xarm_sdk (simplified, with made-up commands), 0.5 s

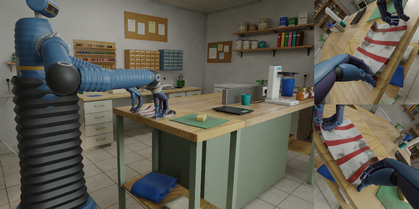R 446 -611 930, -11 -2 -99, 96 26 -11, 15, tips 15 26 144, 23 57 142, 6 57 142, -10 58 137. L 437 -372 929, -10 4 -99, -93 34 11, 15, tips 16 -26 144, 23 -56 142, 6 -56 142, -11 -57 137. Camera -319 -1562 1210, 62 77 -17, 78 -62 0
right.set_servo_cartesian([446.2, -610.8, 929.6, -173.5, -0.4, 105.2])
right.set_gripper_position(113)
right.move_thumb(14.7, 26.4, 144.3)
right.move_index(23.1, 56.7, 142.0)
right.move_middle(5.8, 57.0, 142.0)
right.move_ring(-10.1, 57.7, 137.4)
left.set_servo_cartesian([437.4, -371.5, 929.2, 173.6, 0.3, -110.1])
left.set_gripper_position(106)
left.move_thumb(15.6, -26.3, 144.3)
left.move_index(22.9, -56.1, 142.1)
left.move_middle(6.2, -55.6, 141.6)
left.move_ring(-10.6, -56.6, 137.5)

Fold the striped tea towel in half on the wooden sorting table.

right.set_servo_cartesian([439.4, -612.6, 930.7, -173.5, -0.4, 105.2])
right.set_gripper_position(176)
right.move_thumb(14.7, 20.8, 144.3)
right.move_index(23.1, 62.7, 142.1)
right.move_middle(5.8, 61.9, 142.1)
right.move_ring(-10.1, 63.6, 137.4)
left.set_servo_cartesian([431.2, -369.4, 930.7, 173.6, 0.3, -110.1])
left.set_gripper_position(173)
left.move_thumb(14.9, -20.7, 144.3)
left.move_index(22.9, -62.1, 142.0)
left.move_middle(6.2, -62.4, 141.8)
left.move_ring(-10.7, -62.7, 137.4)
